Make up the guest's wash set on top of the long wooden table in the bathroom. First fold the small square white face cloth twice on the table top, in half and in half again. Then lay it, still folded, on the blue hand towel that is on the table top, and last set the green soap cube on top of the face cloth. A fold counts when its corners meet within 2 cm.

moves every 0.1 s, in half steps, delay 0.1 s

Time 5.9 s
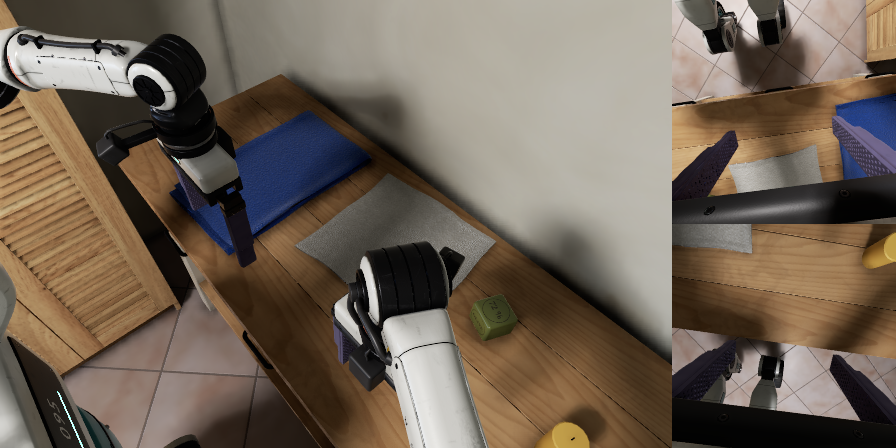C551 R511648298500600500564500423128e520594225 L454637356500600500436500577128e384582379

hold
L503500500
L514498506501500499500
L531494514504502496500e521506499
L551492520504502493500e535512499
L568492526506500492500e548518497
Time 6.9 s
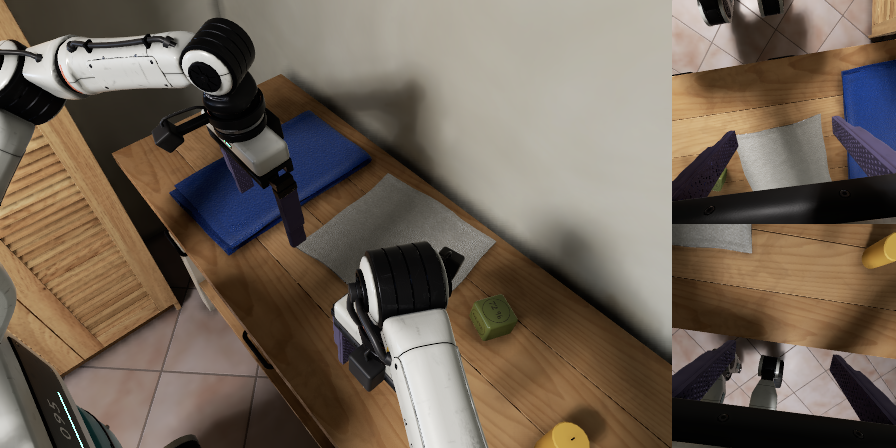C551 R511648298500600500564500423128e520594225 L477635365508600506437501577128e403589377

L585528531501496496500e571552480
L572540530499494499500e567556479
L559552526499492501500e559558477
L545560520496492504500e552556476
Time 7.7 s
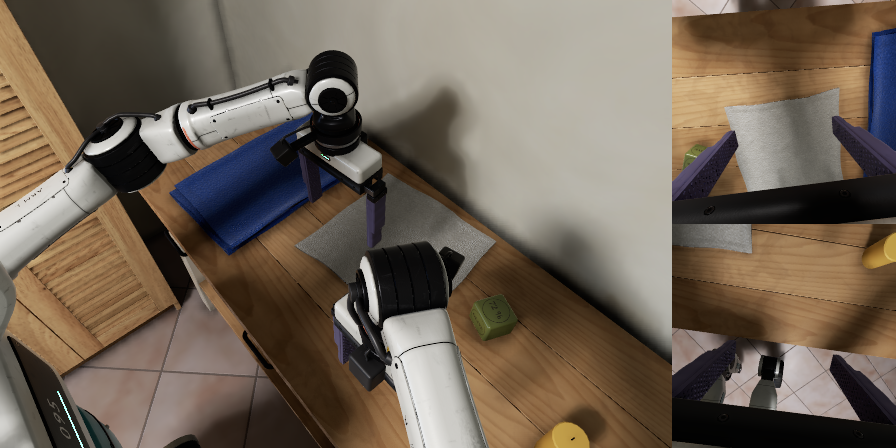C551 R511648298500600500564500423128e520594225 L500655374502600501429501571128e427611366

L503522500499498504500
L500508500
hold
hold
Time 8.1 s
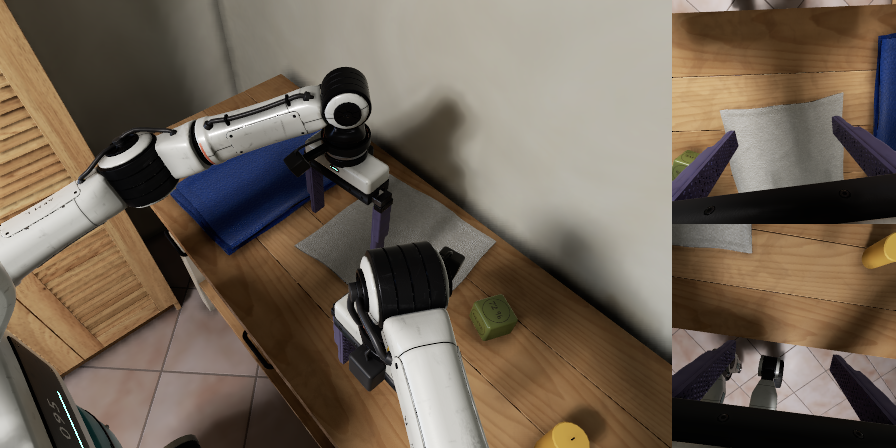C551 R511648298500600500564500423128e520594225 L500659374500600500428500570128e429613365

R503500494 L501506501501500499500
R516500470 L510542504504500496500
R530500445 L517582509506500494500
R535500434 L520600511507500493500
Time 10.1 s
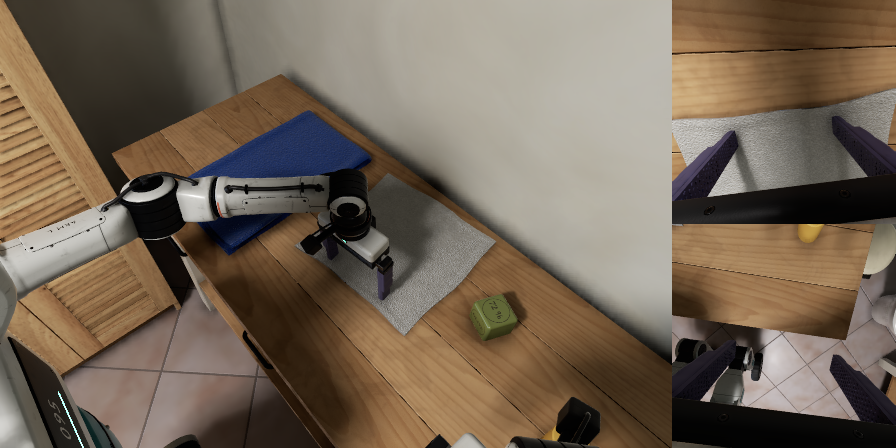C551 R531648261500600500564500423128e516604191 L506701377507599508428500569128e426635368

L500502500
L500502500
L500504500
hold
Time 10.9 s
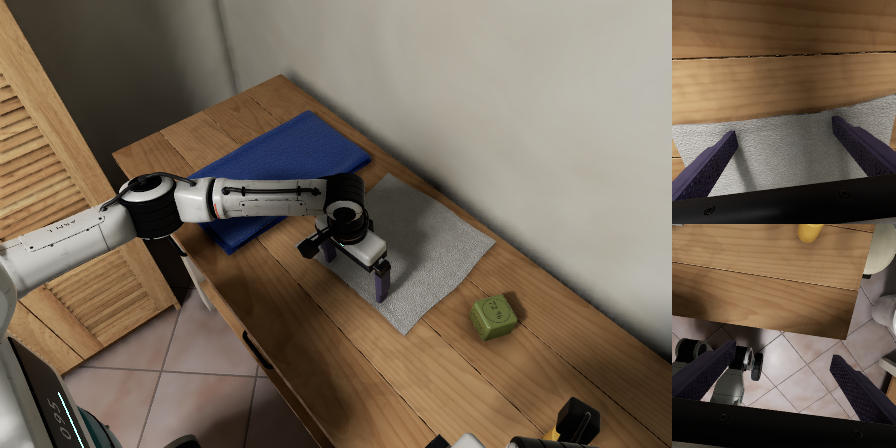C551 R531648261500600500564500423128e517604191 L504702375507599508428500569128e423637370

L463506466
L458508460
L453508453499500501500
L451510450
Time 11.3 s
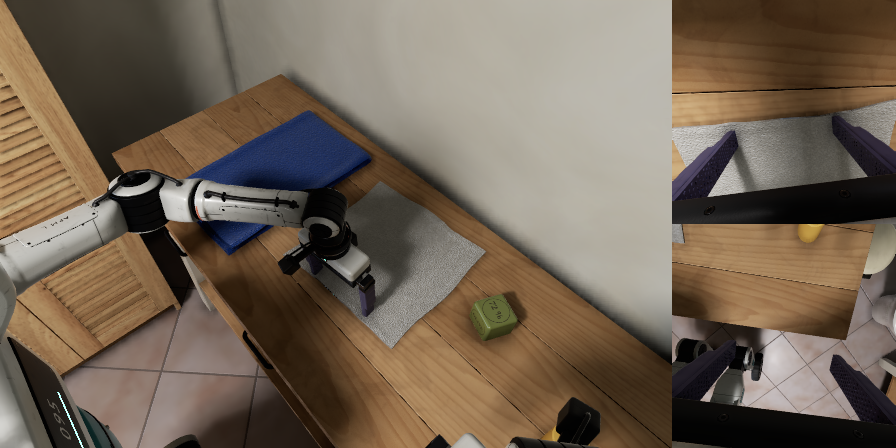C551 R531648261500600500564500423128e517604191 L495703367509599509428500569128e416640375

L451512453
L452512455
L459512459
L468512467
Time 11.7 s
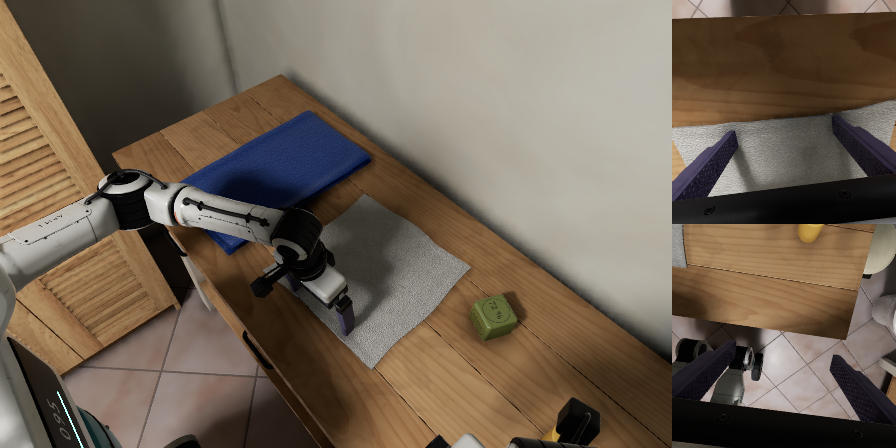C551 R531648261500600500564500423128e517604191 L486703357509599509428500569128e411643378

L475512477
L480512483
L489512489
L493512493
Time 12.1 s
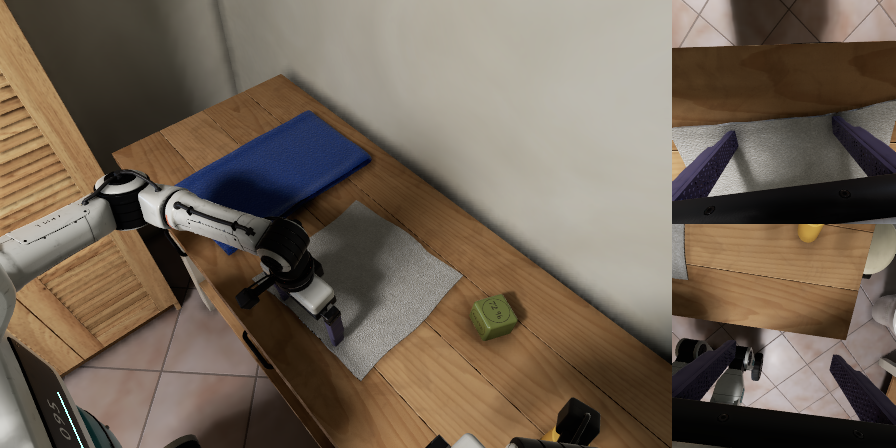C551 R531648261500600500564500423128e517604191 L483703354509599509428500569128e409643379

hold
hold
L501474496
L509448489497500503490
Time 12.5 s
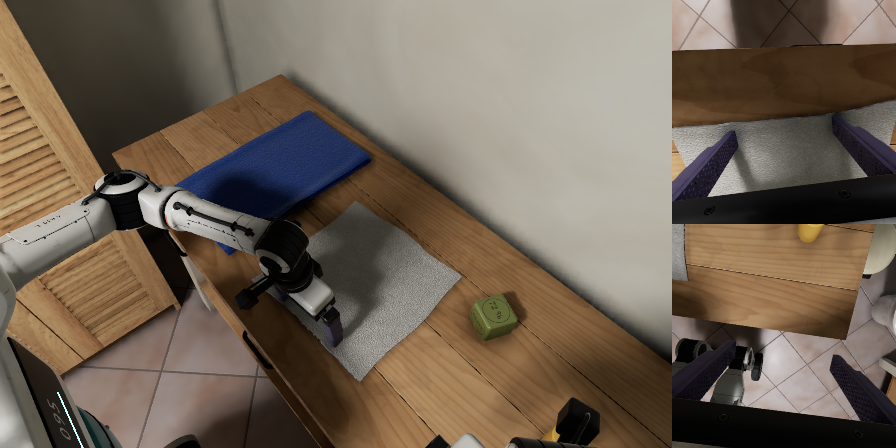C551 R531648261500600500564500423128e517604191 L482701353507599508428500569128e410643379

L535446468497500506490
L558462445496500510460
L572474434496502510460
L575484428496502510460
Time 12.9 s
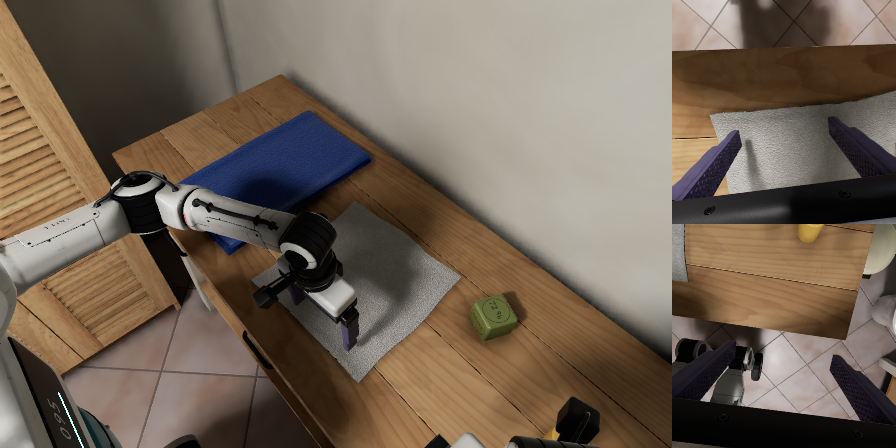C551 R531648261500600500564500423128e517604191 L494692343501600505428497570118e425637369

L575498428496502510460
L572510434499500507460
L545510460500500503460
L517502489501500499460
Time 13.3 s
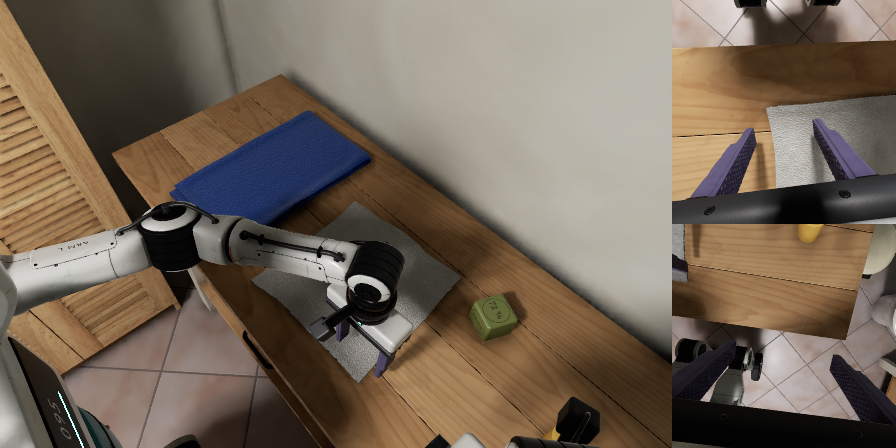C551 R531648261500600500564500423128e517604191 L507692330494600503429494570067e438634352

L503500503500500497477
hold
hold
hold
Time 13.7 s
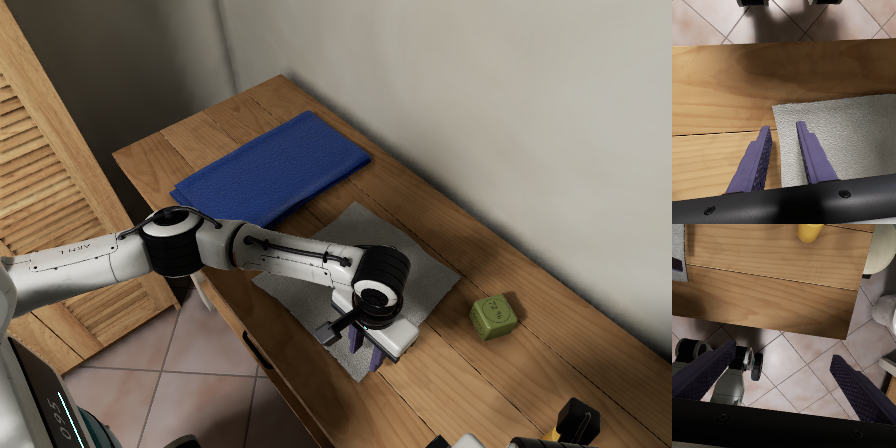C551 R531648261500600500564500423128e516604191 L508692330495600503429495570034e439633349

L500500500
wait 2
L501526499501500499500
L500550497e494518503
L499548499501502499500
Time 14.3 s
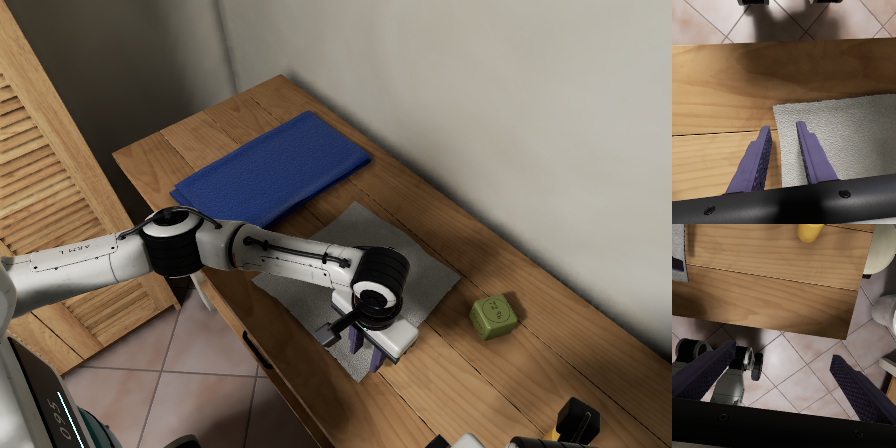C551 R531648261500600500564500423128e517604191 L508696329496600503429495570034e439636349

L500532500
L500518500
hold
hold
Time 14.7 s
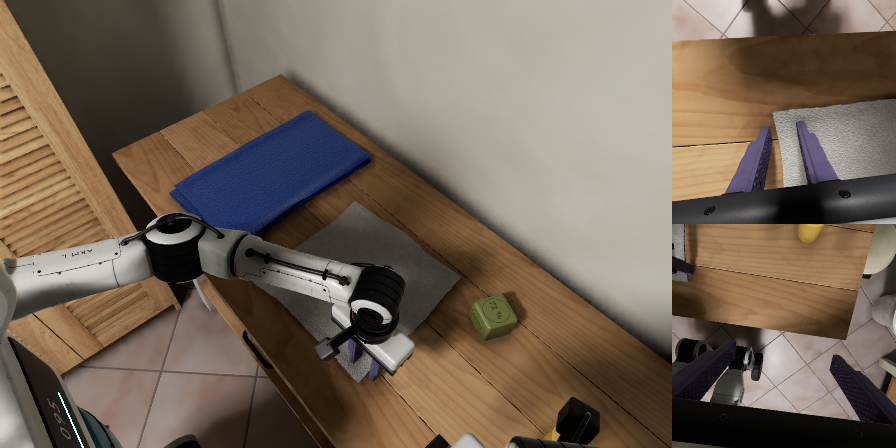C551 R531648261500600500564500423128e517604191 L508702329496600504429495571034e439638350

hold
L500500500
L500502500
L500504500
L500504500
hold
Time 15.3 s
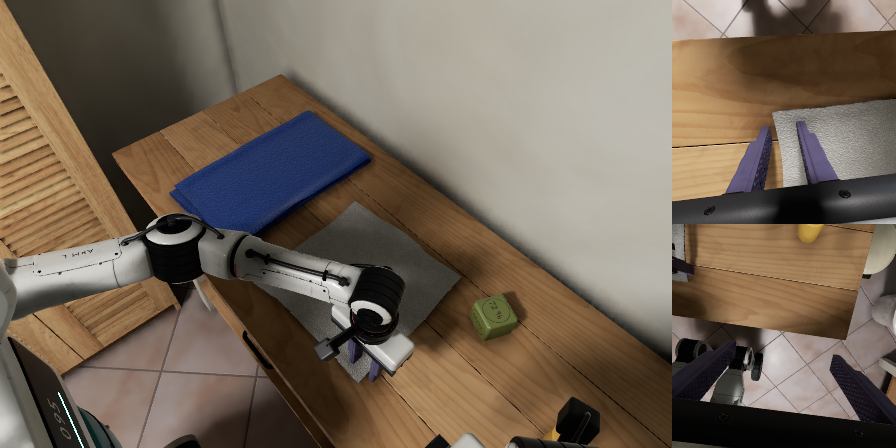C551 R531648261500600500564500423128e517604191 L508703329496600504429495571034e438638350

L500504500
hold
L500504500
hold
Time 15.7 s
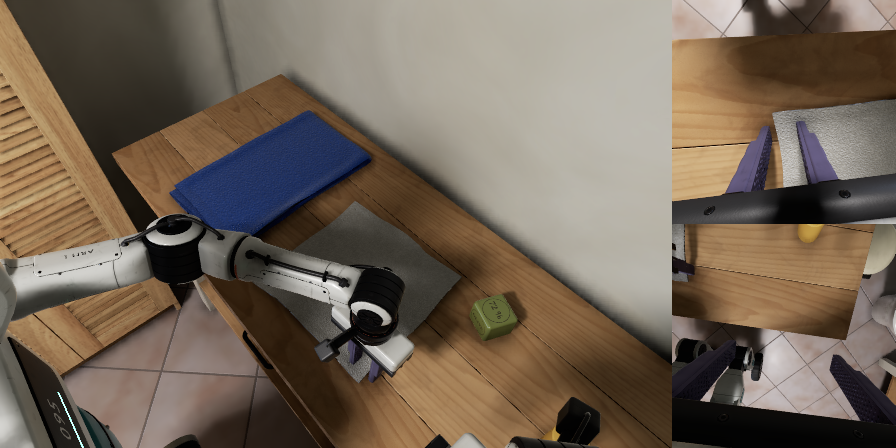C551 R531648261500600500564500423128e517604191 L508703329496600504429495571034e438638349

L500504500
L499504501
L497506503
L496506504500500500491
L493506507
L492506508499498501483
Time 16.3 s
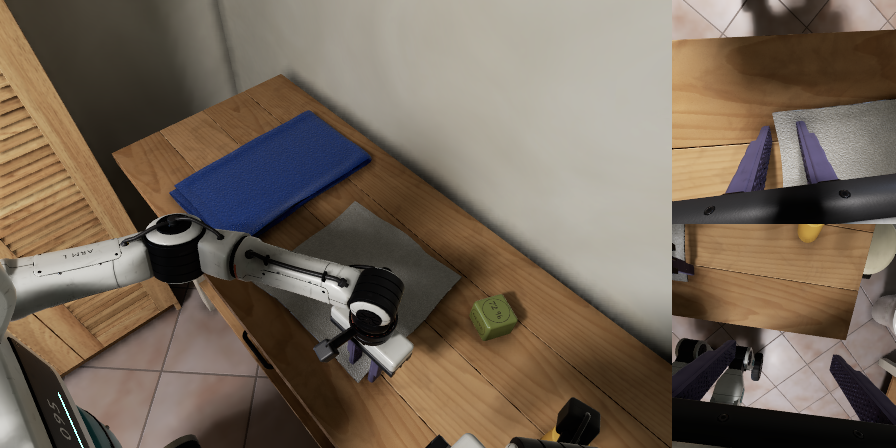C551 R531648261500600500564500423128e517604191 L507703330497600504430495571034e438638350

L493506507
L496506504499500499491
L493506507
L494506506
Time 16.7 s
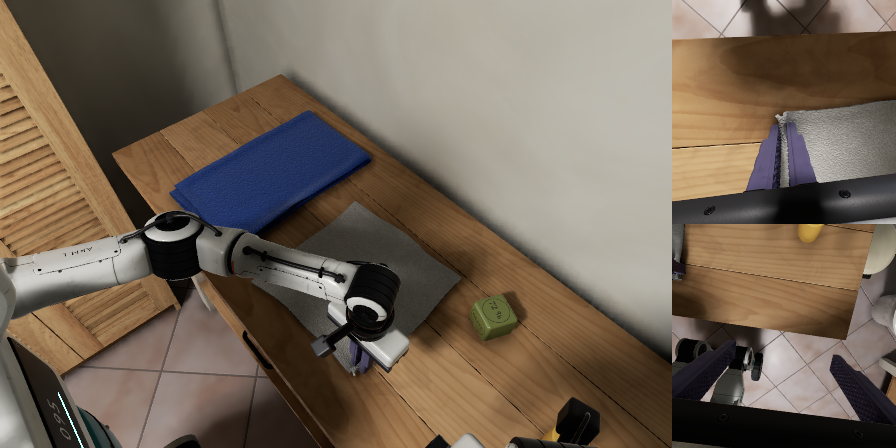C551 R531648261500600500564500423128e517604191 L506703331497600504429495570008e437639353

L496506504
hold
hold
L496486504500500503500
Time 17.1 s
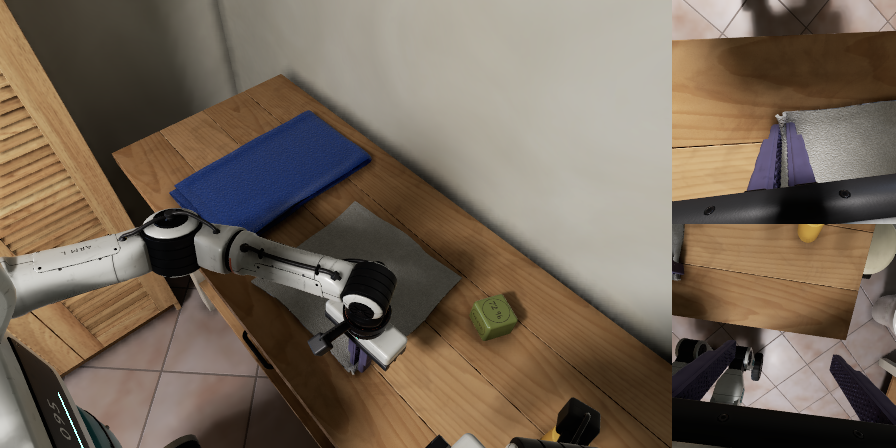C551 R531648261500600500564500423128e517604191 L506703332497600503429496570008e436639353

L492472508
L492464508501500501495
R500500500 L492464506
L496476504
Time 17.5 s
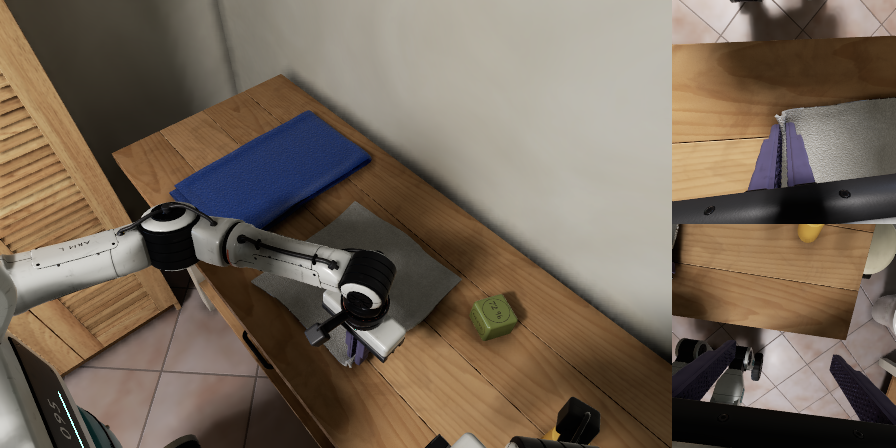C551 R531648261500600500564500423128e517604191 L504696333496600504429494570007e436636355

hold
hold
hold
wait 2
L484466516497500497500
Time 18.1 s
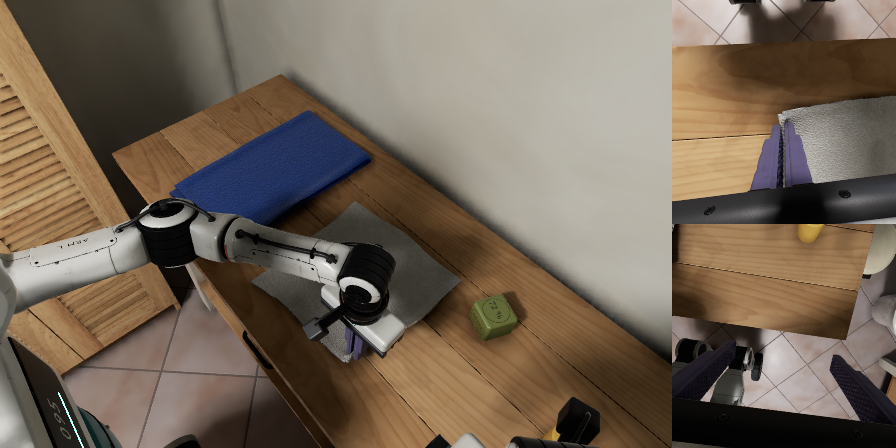C551 R531648261500600500564500423128e517604191 L504695334496600504429494570004e436635355

L467434532492500494500
L456426544490500493500e450474569
L452436548492502494500e446464568
L446446554492502494500e435472568
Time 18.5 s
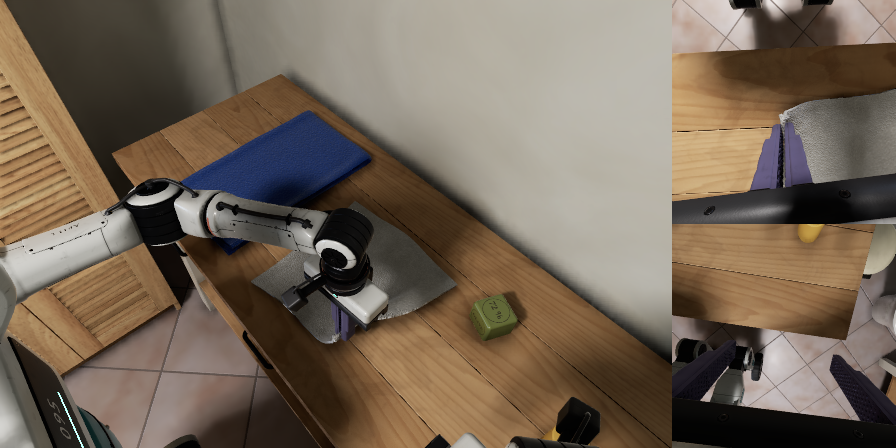C551 R531648261500600500564500423128e517604191 L496682341501600499429501571004e426630369

L442458558490500493500e426486565
L438474562490500493500
L436488564490500493500
L436506564490500493500
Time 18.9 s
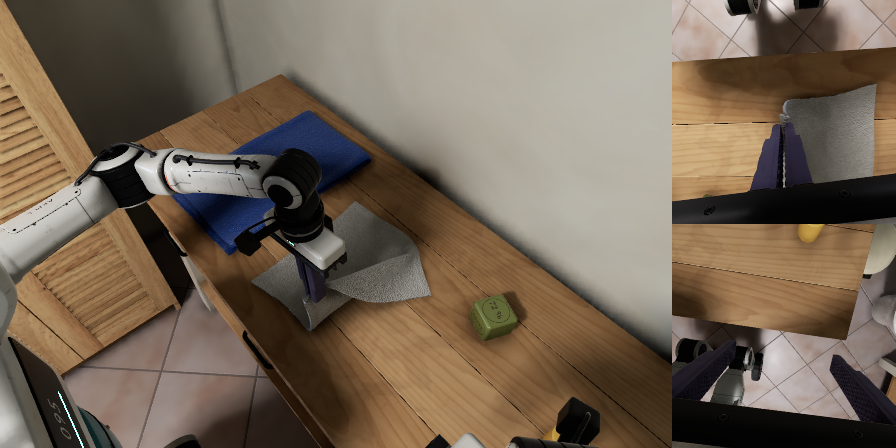C551 R531648261500600500564500423128e517604191 L485674352507600494430509571004e413629380

L438520562490500493500
L443534556492502492500
L452542548493502493500
L463546540493500496500
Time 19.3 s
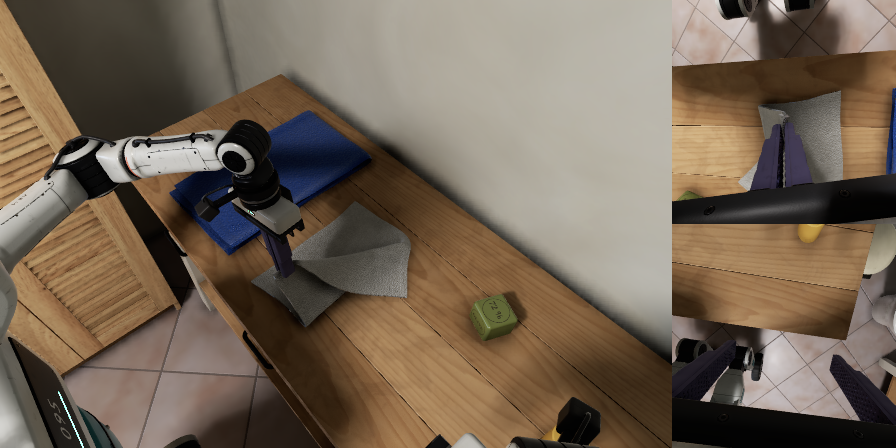C551 R531648261500600500564500423128e517604191 L470680367514598486431520570004e388636389

L472546531494500497500
L476548524497500497500
L479550521499500496500
L482552518499500496500
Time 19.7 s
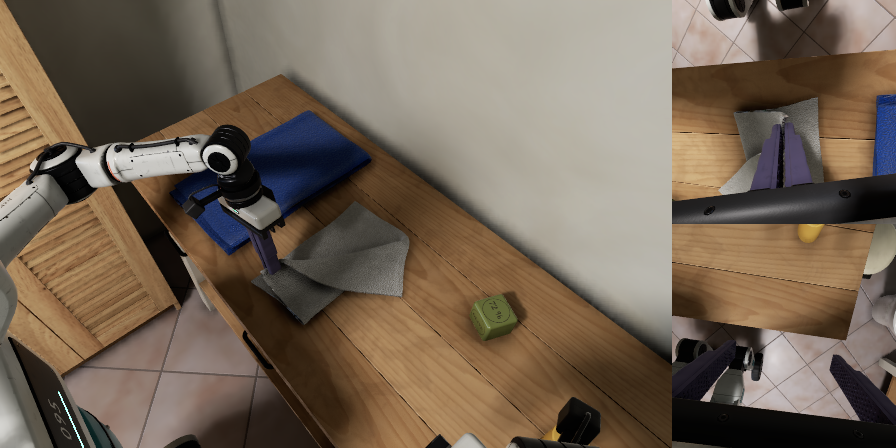C551 R531648261500600500564500423128e517604191 L464690373516597483432524569004e378641390

L484550516497500497500
L492536508
L497518503
hold
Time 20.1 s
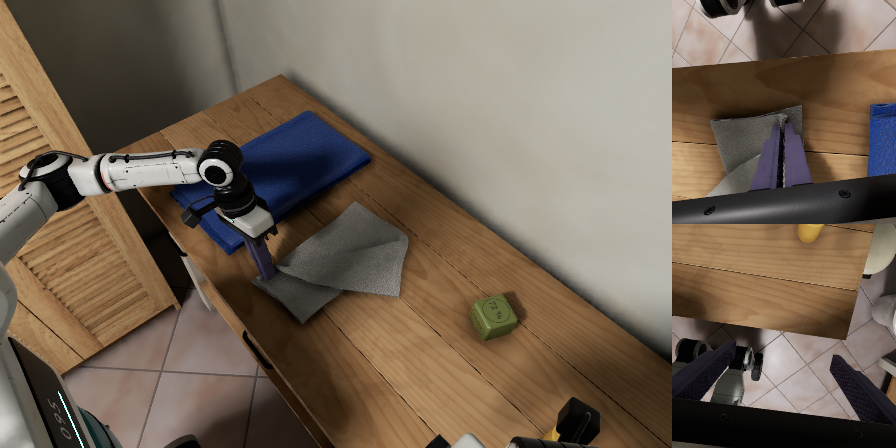C551 R531648261500600500564500423128e517604191 L461699376518597481432526569004e375644389

hold
hold
L501500499500500500520
hold
L500500500
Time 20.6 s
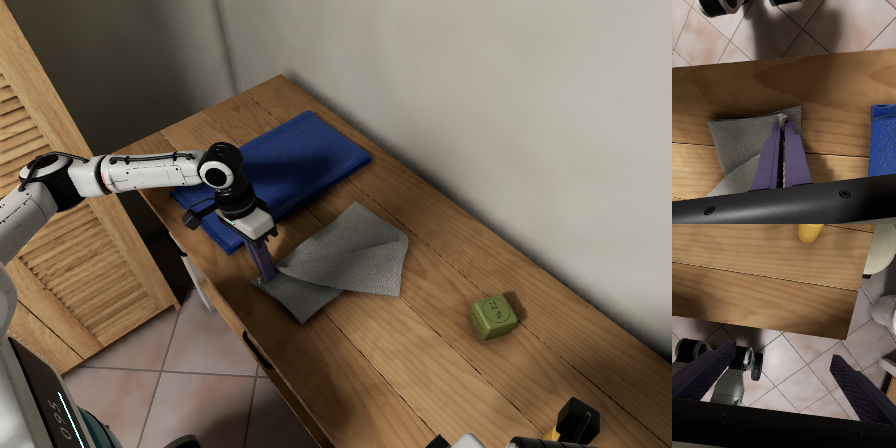C551 R531648261500600500564500423128e517604191 L461700376518597482432525569004e375644389

hold
hold
hold
L492496508
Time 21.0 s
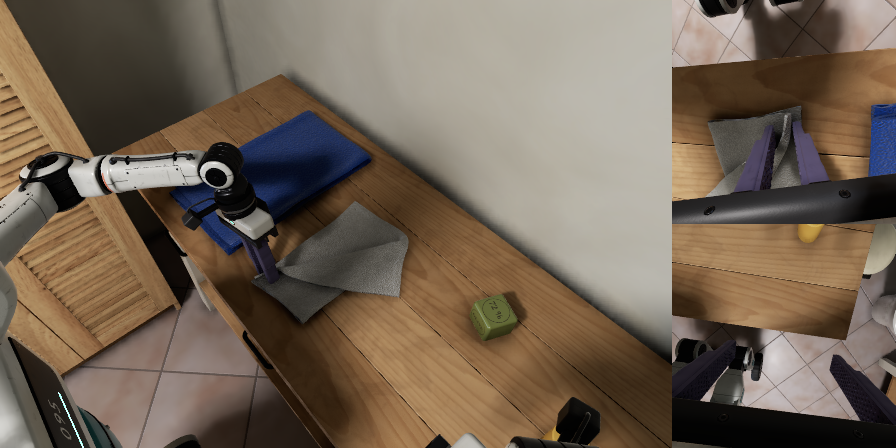C551 R531648261500600500564500423128e517604191 L461700376518597482432526569024e375644389

L477490523
L477474525
L491450514
L523444500504510499510
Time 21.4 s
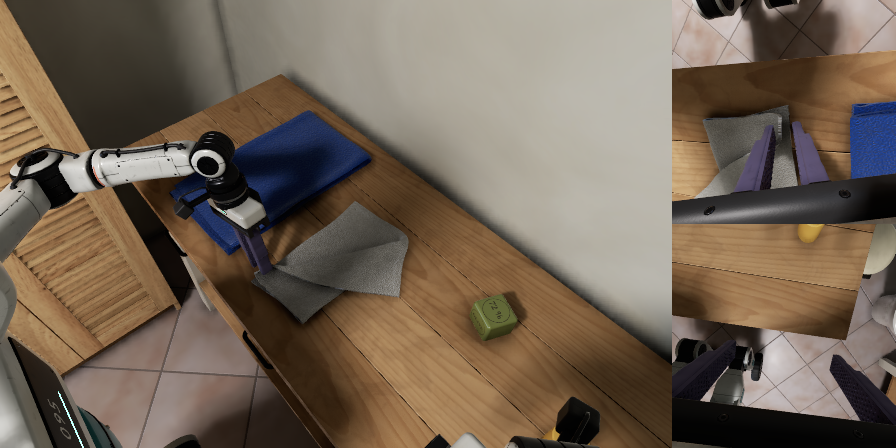C551 R531648261500600500564500423128e517604191 L458693380518597481432526569024e372641390

L558460490510526496500
L582480486516538496500
L595490485518542496500
L599494483520544494500
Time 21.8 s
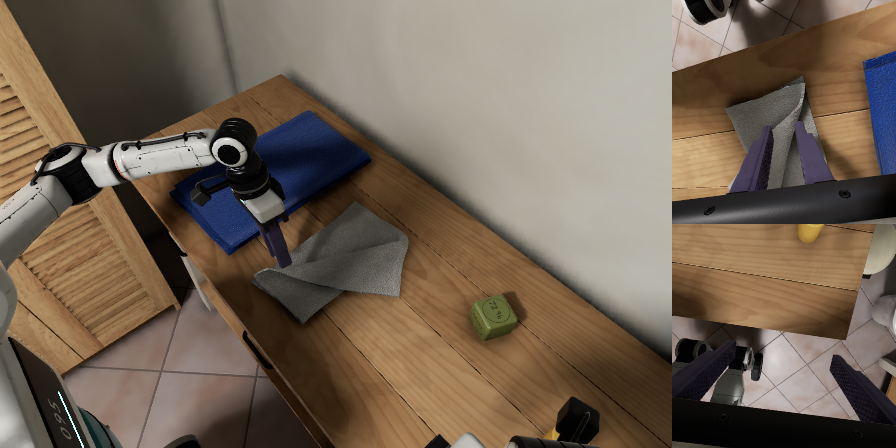C551 R531648261500600500564500423128e517604191 L474687378517598487453520586034e390639388

L599496483518544493500
L599498483518544493500
L599500486518544493500
L600504485518540493500
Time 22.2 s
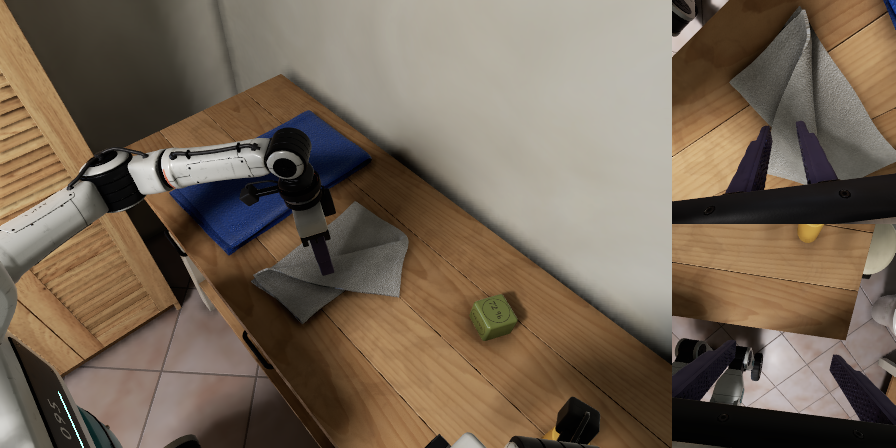C551 R531648261500600500564500423128e517604191 L496687374517598494486509599034e410635380

L599510483516534493500
L599514483514530494500
L600518485516532493500
L578516487513526493500
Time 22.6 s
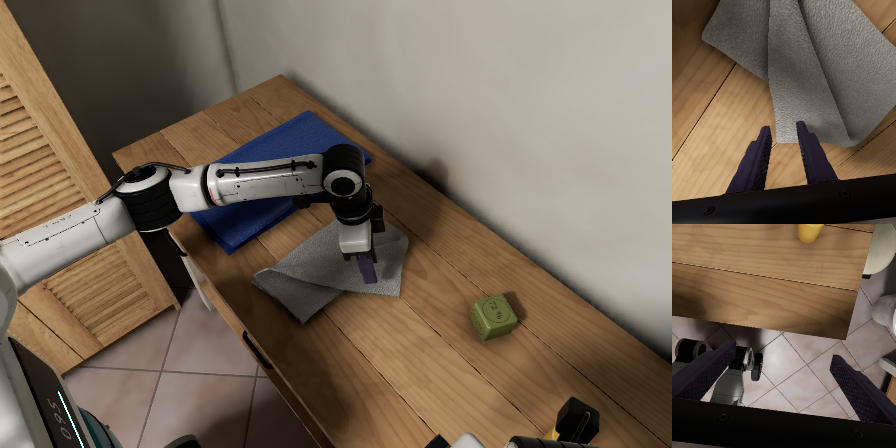C551 R531648261500600500564500423128e517604191 L517690370519598499512498599034e430631364

L538506496
hold
hold
hold
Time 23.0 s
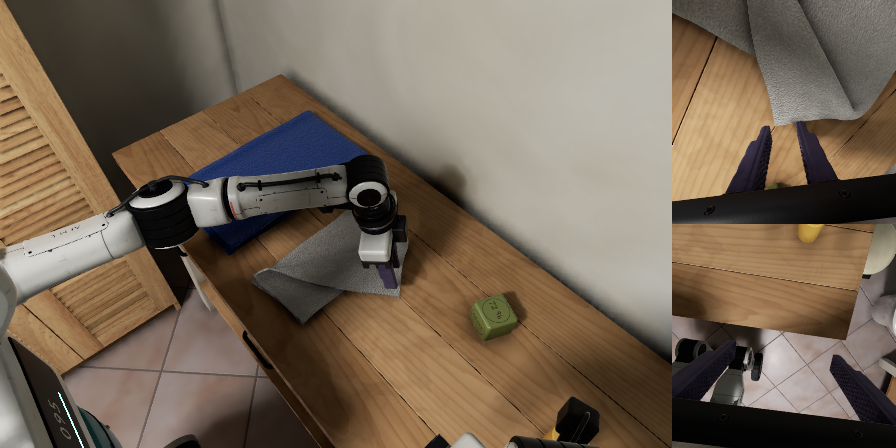C551 R531648261500600500564500423128e517604191 L522690369521598501517495598034e433630360

hold
L499522499
L497544497
L497548497
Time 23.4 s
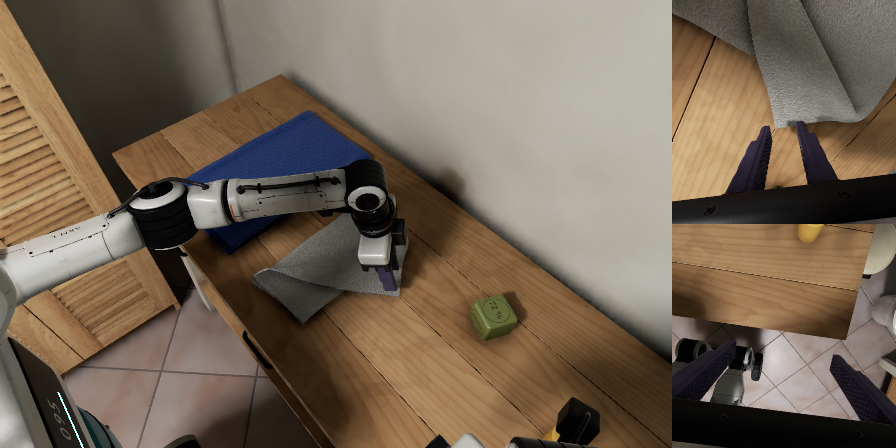C551 R531648261500600500564500423128e517604191 L522695369521598501517495598034e433633360

L497542497
L499532499
L500524500e497504500
L501514501
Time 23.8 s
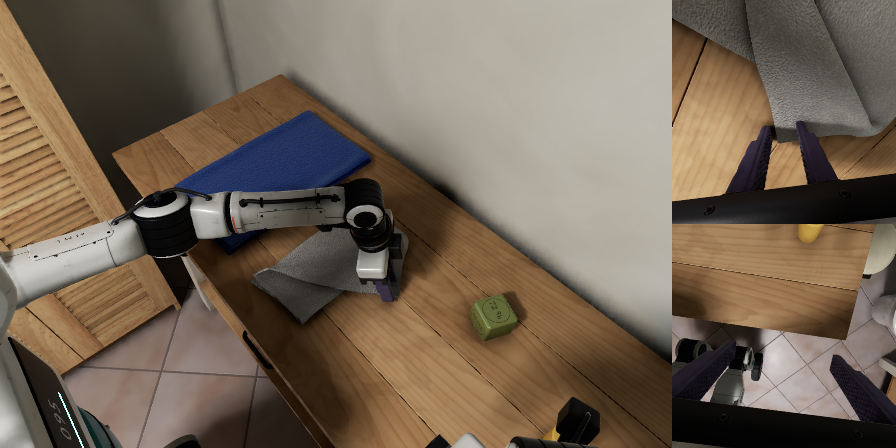C551 R531648261500600500564500423128e517604191 L521703369521598501517495598034e432636360

L501504504500498500491
L501506507
L501506510500500500483
L501506510
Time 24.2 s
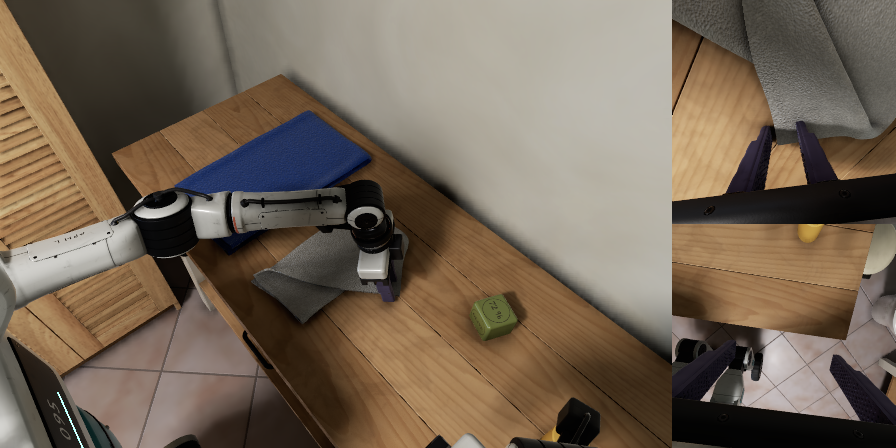C551 R531648261500600500564500423128e517604191 L522703370522598502516494599018e433636360

L500506506499500501491
L500506508
L501506507500500500495
L500506508
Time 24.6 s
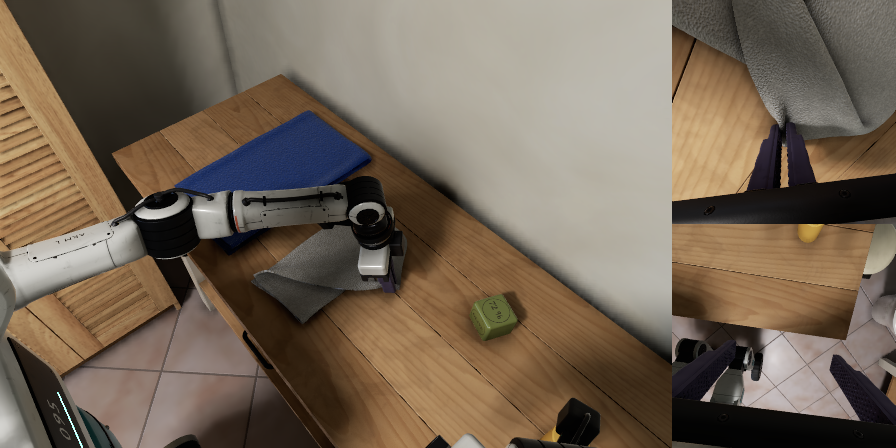C551 R531648261500600500564500423128e517604191 L522702372522598502516494599004e433635359

hold
hold
L500506503
L500494506
L497480508
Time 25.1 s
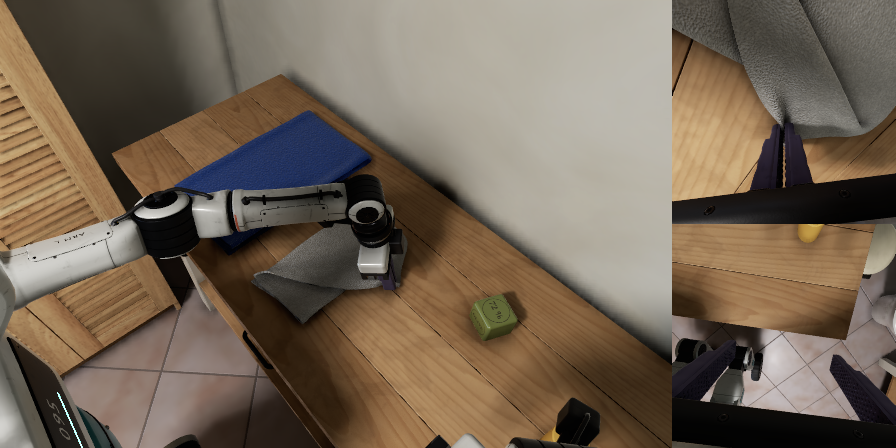C551 R531648261500600500564500423128e517604191 L522702372522598502516494599004e433635359

L497472508
L497468508
L499480504
hold
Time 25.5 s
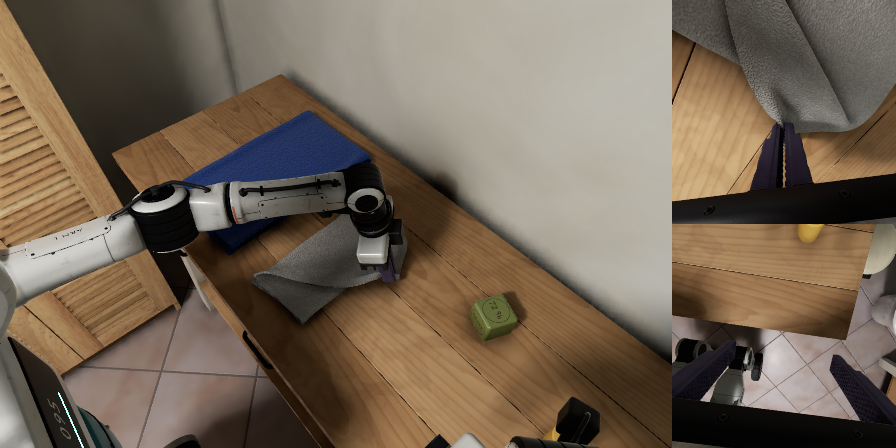C551 R531648261500600500564500423128e517604191 L522696374522598502516494599004e433632360

L500498500
hold
hold
hold
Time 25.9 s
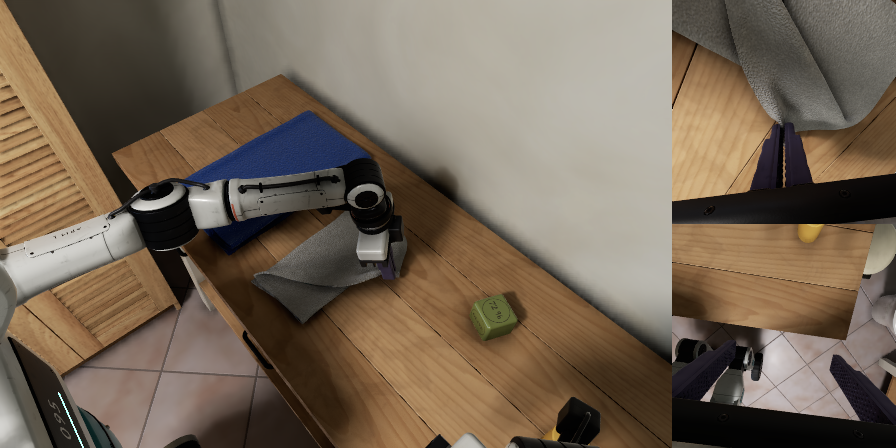C551 R531648261500600500564500423128e517604191 L521696374522598502516494599004e433632360

L493468524496486493500
L486436551492472486500
L482428569489466483500
L480440574489466483500
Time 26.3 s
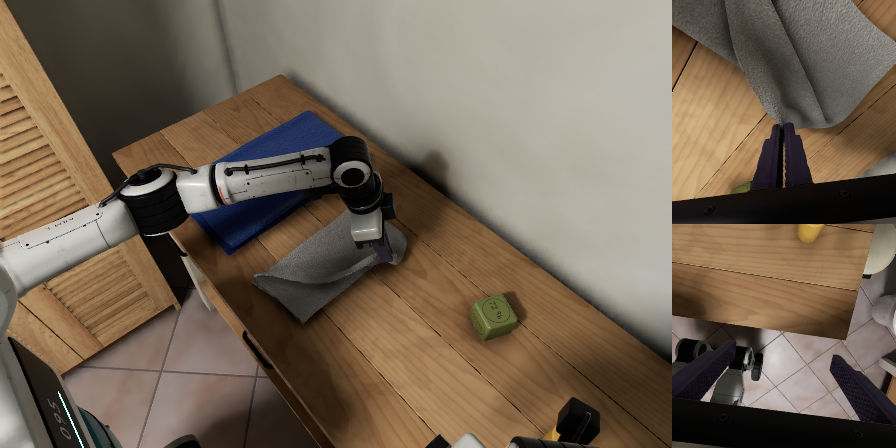C551 R531648261500600500564500423128e517604191 L519687381528596502502498600004e428631366

L479458581490464482500
L476474589490460479500e441504548
L476498592487458479500
L476518589489460480500
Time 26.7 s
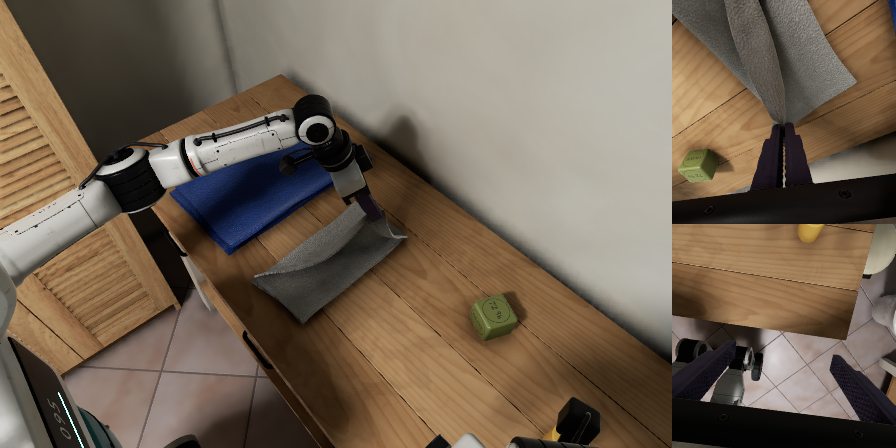C551 R531648261500600500564500423128e517604191 L514679402543590504470510595004e414631379

L480534576492466483500
L484542561494472486500
L487548547494478489500
L491550537496484490500
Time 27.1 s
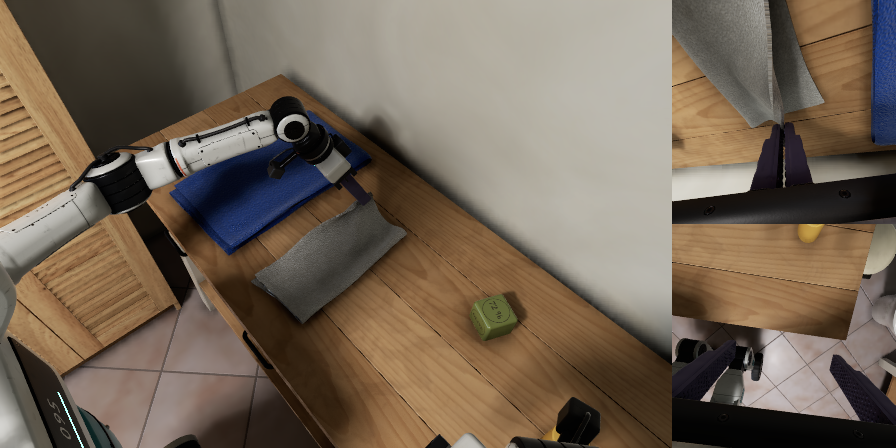C551 R531648261500600500564500423128e517604191 L510688416551585510452519585004e406638382

L493552530497488494500
L494550523499490496500
L496534513500492497500
L499518504
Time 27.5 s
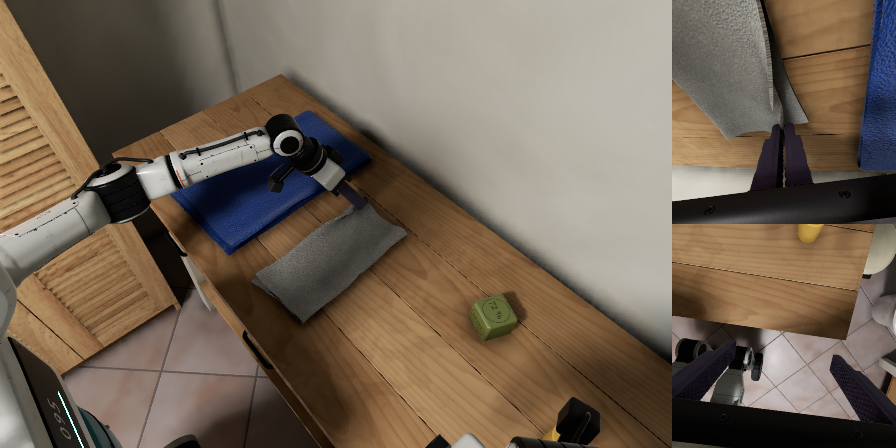C551 R531648261500600500564500423128e517604191 L508698421553584512446523581004e404643381

hold
hold
hold
L500500500499500499520
hold
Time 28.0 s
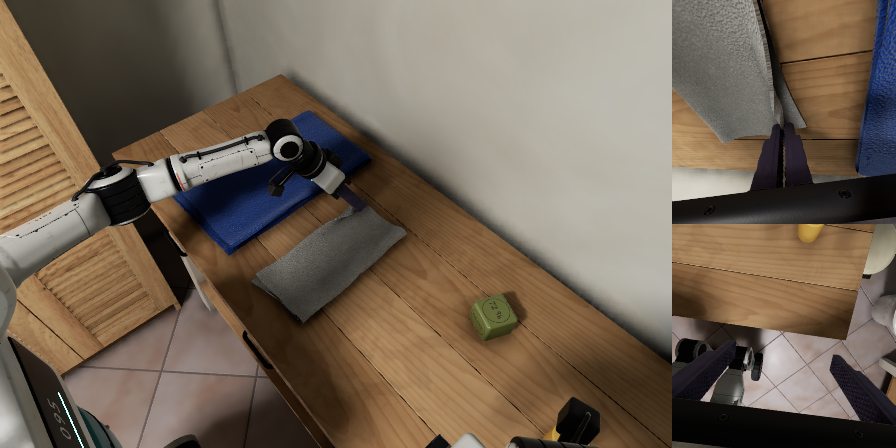C551 R531648261500600500564500423128e517604191 L509699421553584512446522581004e404644381

L499500501500500500500
hold
hold
hold
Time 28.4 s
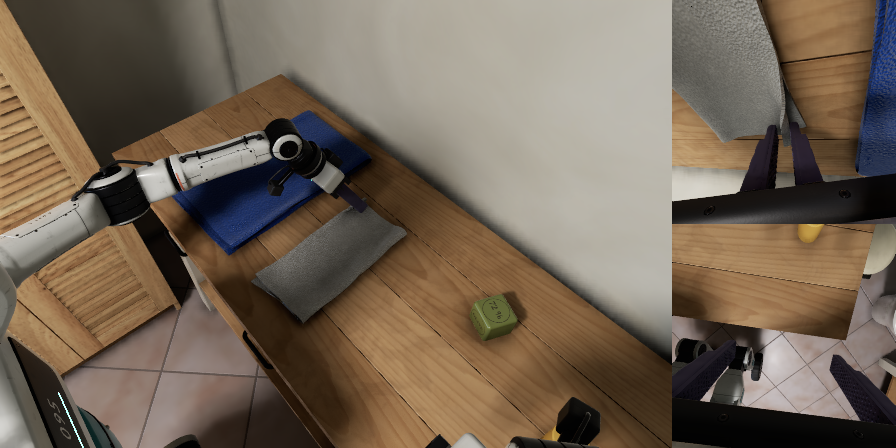C551 R531648261500600500564500423128e517604191 L508699422554583512446523581024e404644381

L499498510
L493492530
L490474533
L491452517
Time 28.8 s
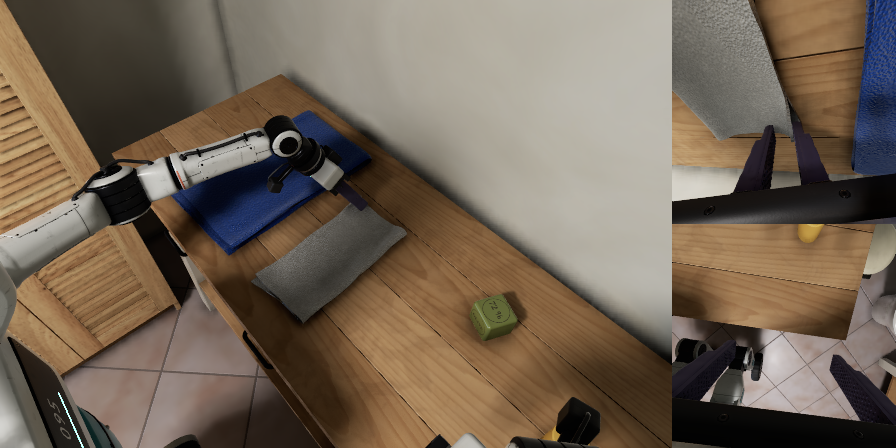C551 R531648261500600500564500423128e517604191 L507697426554584512446523581024e405642381

L486448491504508504520e484474516
L475460469508524511500e472476517
L462480450511536514500
L455492441514544517500
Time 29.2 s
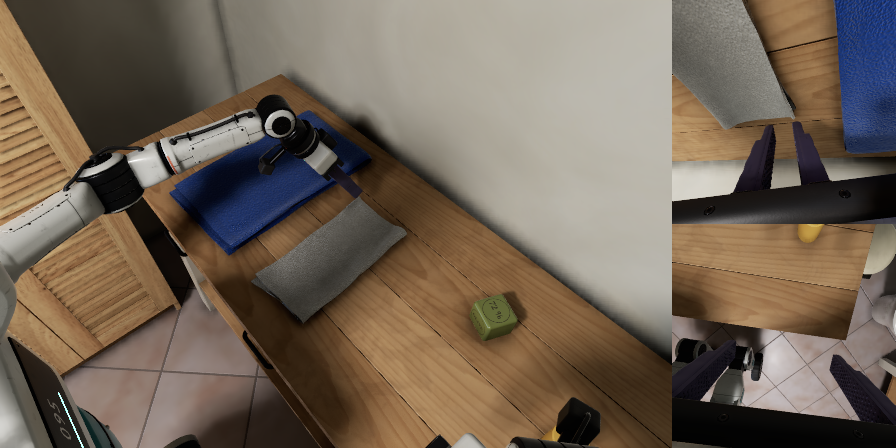C551 R531648261500600500564500423128e517604191 L503687422551586510455516588034e399638385

L451500433514548520500
L449500432514548520500
L448500433516548521500
L449500435516548521500
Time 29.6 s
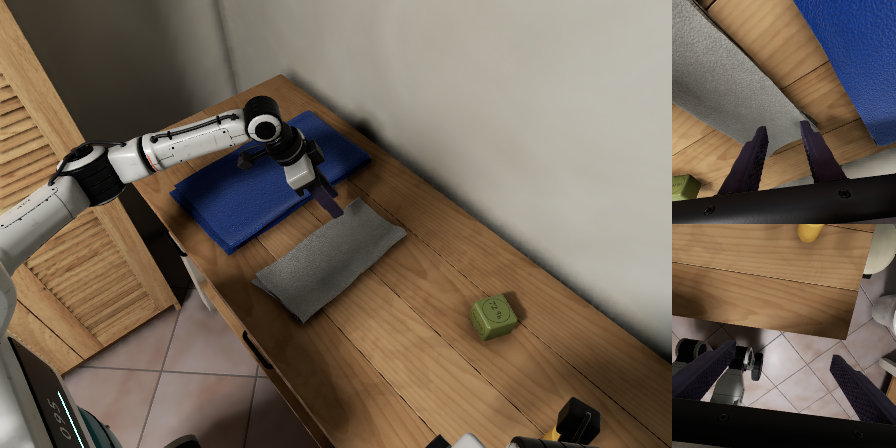C551 R531648261500600500564500423128e517604191 L492687408541591504487501599044e392637388

L452500438516548518500
L453502442514548520500
L453502442514546520500e493488504
L452502438513542518500e489484506
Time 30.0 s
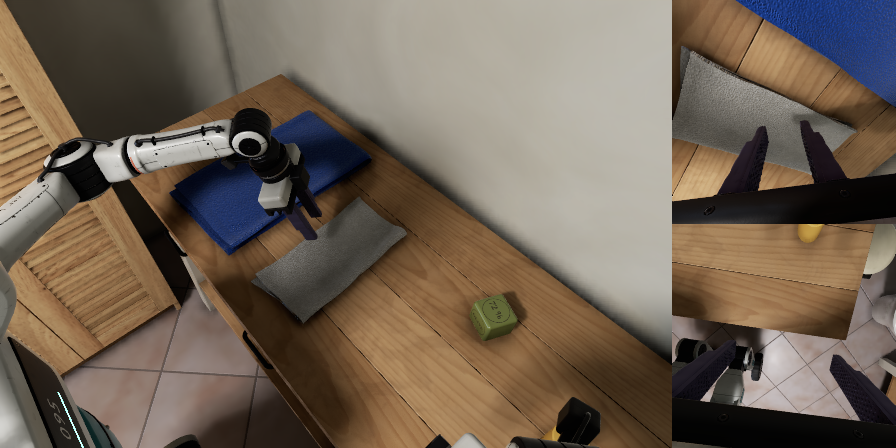C551 R531648261500600500564500423128e517604191 L482687394528596503524489597044e388635389

L446506432513540518500
L441510426514540517500
L441514424514542517500
L439516425513544518500
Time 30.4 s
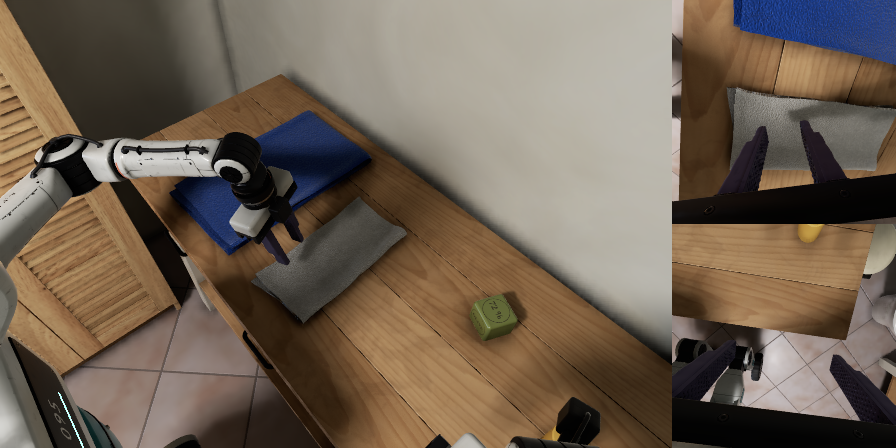C551 R531648261500600500564500423128e517604191 L470688379518598508554484583044e385634390

L453512442510534516500
L477506472
L496502493500504503500
hold
